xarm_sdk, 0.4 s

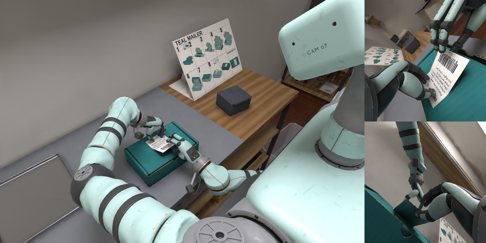R 433 -14 967, 92 0 -38, 38 1 92, 19, tips 11 21 105, 18 52 105, 4 52 105. L 517 -16 934, -2 -1 -100, 7 100 -1, 23, tips 13 -21 105, 17 -58 105, 4 -57 105. Base. Camera 23 332 1575, 52 -51 -68, -70 -71 0
right.set_servo_cartesian([432.6, -13.6, 967.4, 112.5, 0.7, 90.5])
right.set_gripper_position(203)
right.move_thumb(11.3, 20.6, 104.9)
right.move_index(17.6, 52.4, 105.1)
right.move_middle(3.6, 52.5, 105.2)
left.set_servo_cartesian([516.8, -16.1, 933.6, -179.5, -1.4, 176.1])
left.set_gripper_position(245)
left.move_thumb(12.6, -21.5, 104.7)
left.move_index(17.3, -57.9, 105.3)
left.move_middle(4.0, -56.8, 105.3)
base.move(0.0, 0.0, 0.0)

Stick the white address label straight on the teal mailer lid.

right.set_servo_cartesian([416.2, -11.6, 973.8, 112.6, 0.7, 90.6])
right.set_gripper_position(19)
right.move_thumb(12.4, 26.8, 103.9)
right.move_index(17.5, 52.0, 105.6)
right.move_middle(3.5, 52.5, 105.6)
left.set_servo_cartesian([517.3, -15.0, 929.6, -179.8, -1.5, 176.1])
left.set_gripper_position(277)
left.move_thumb(11.7, -20.7, 105.1)
left.move_index(17.2, -57.9, 105.3)
left.move_middle(3.0, -60.8, 106.3)
base.move(-0.1, 0.0, 0.0)
